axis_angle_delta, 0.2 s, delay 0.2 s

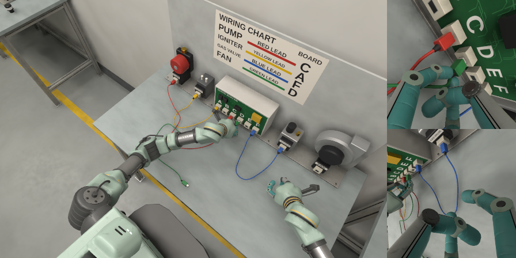R 586 -126 1007, 56 48 -67, -51 -43 -74, 35, tips 0 28 103, 22 12 147, -21 12 147. L 704 186 922, 74 4 -67, 67 6 74, 15, tips 0 -28 101, 8 -2 143, -10 -3 144. Base. Camera 155 -128 1896, 35 39 -85, 71 -71 -3

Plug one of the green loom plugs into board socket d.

right position: 0.0 0.0 0.0; thumb: 0.0 0.0 -0.1; index: 0.0 0.0 0.0; middle: 0.0 0.0 0.0
left position: 1.6 0.1 0.4; rotation: -0.18 -0.82 -0.54 0.2; gripper: 0.1; thumb: 0.0 0.0 0.0; index: -1.5 0.4 -0.8; middle: 1.2 0.2 -0.7
base: 0.0 0.0 0.0
